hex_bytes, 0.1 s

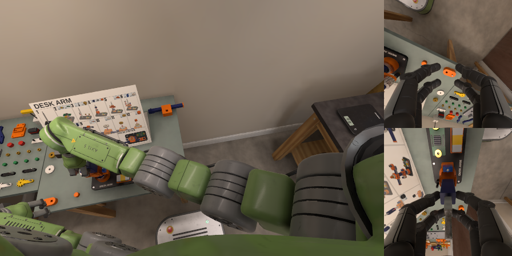R -417 696 225, -25 97 -5, 18 0 -98, 25, tips 19 -20 147, 18 21 147, -18 6 142, -18 -8 143. L -550 730 55, -11 98 14, -79 0 -61, 27, tips 18 21 146, 18 -22 146, -18 -22 146, -18 21 146. Base. Camera 862, 0 87 49, 100 0 0

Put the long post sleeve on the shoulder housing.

800800800800800800C828007E48058008148058008008008007E380C800800800800800800C83800800800800800800800800800800800800800800800
